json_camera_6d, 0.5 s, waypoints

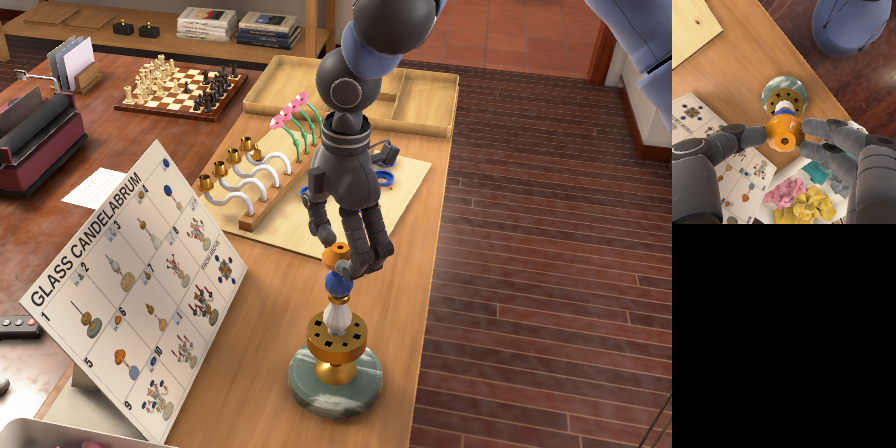R 6 44 955, -4 80 59, 54 52 -67, 38, tips 0 -31 159, 15 30 161, -15 30 160. Base. Camera 861, 3 -80 -59
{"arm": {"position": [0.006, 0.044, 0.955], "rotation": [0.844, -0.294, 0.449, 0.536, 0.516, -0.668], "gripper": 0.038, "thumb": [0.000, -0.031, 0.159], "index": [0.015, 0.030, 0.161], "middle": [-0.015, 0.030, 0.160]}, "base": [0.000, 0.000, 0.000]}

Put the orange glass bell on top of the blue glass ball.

{"arm": {"position": [0.007, 0.051, 0.959], "rotation": [0.844, -0.294, 0.449, 0.536, 0.516, -0.668], "gripper": 0.024, "thumb": [0.000, -0.023, 0.156], "index": [0.015, 0.022, 0.158], "middle": [-0.015, 0.023, 0.158]}, "base": [0.000, 0.000, 0.000]}
